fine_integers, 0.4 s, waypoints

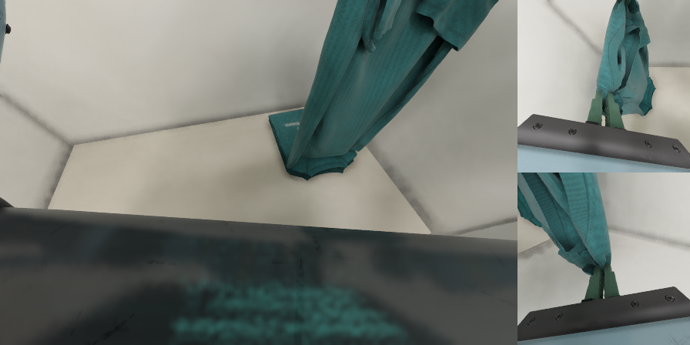R 587 -337 1405, 66 -13 -74, 74 27 62, 5. L 514 -138 1406, 68 -28 -68, -74 -27 -62, 7. Base. Camera 141 4 1374, 53 4 -85, 7 -100 0
58665,-33719,140526,15269,19174,4392,470,51414,-13839,140574,-20420,17308,-11155,708,0,0,0

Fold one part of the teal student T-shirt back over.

59680,-33385,138042,15292,19165,4384,0,52327,-13438,138093,-20419,17330,-11151,602,-2,13,-1
